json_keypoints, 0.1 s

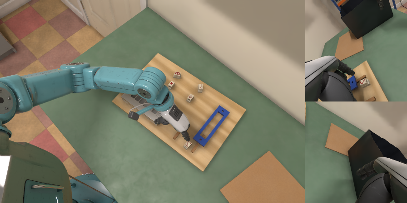R 465 -82 917, 0 0 -100, 100 0 0, 96, tips 15 -12 123, 21 106 124, 4 106 125. L 466 260 921, -9 1 -100, -84 54 8, 72, tips 15 12 123, 15 -105 124, 6 -44 74. Base. Camera 413 34 1655, -1 41 -91, 100 -4 -3
{"right": {"points": [465.5, -81.4, 1037.2, 407.5, -81.6, 917.2, 523.5, -81.6, 917.2], "thumb": [15.0, -11.9, 123.1], "index": [21.2, 105.6, 124.3], "middle": [4.0, 106.2, 125.3]}, "left": {"points": [476.7, 259.4, 1041.0, 427.7, 284.9, 925.0, 504.7, 235.7, 917.9], "thumb": [15.2, 12.3, 123.0], "index": [15.3, -104.7, 124.1], "middle": [6.3, -43.9, 74.5]}, "base": [0.0, 0.0, 0.000]}

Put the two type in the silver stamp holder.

{"right": {"points": [465.4, -81.5, 1037.2, 407.4, -81.6, 917.3, 523.4, -81.5, 917.2]}, "left": {"points": [506.1, 242.8, 1042.5, 468.2, 273.8, 923.7, 535.8, 211.8, 921.4], "thumb": [15.1, 12.0, 123.1], "index": [14.8, -105.5, 124.2], "middle": [6.3, -43.9, 74.4]}}
